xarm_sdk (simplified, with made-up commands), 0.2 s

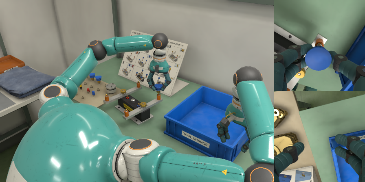R 368 -380 183, 0 0 -100, 15 99 0, 51, tips 0 -34 145, 12 34 147, -12 34 147. L 538 80 139, 0 2 -100, 38 -92 -2, 22, tips 0 20 145, 12 -19 147, -12 -19 146. Camera -286 -602 774, 60 61 -52, 69 -72 -4
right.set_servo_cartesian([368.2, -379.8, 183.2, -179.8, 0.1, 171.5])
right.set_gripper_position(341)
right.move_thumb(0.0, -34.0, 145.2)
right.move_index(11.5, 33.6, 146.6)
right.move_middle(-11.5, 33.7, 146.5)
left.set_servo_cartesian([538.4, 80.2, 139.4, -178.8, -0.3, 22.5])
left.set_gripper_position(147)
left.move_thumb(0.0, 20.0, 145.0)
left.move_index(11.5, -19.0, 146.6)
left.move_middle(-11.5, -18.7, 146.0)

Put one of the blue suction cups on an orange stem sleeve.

right.set_servo_cartesian([368.3, -379.7, 183.2, -179.8, 0.1, 171.5])
right.move_thumb(0.0, -34.0, 145.0)
right.move_index(11.5, 33.7, 146.5)
right.move_middle(-11.5, 34.1, 146.4)
left.set_servo_cartesian([539.1, 79.8, 128.9, -178.8, -0.3, 22.6])
left.set_gripper_position(46)
left.move_thumb(0.0, 5.7, 139.5)
left.move_index(11.5, -6.6, 142.6)
left.move_middle(-11.5, -8.0, 142.6)
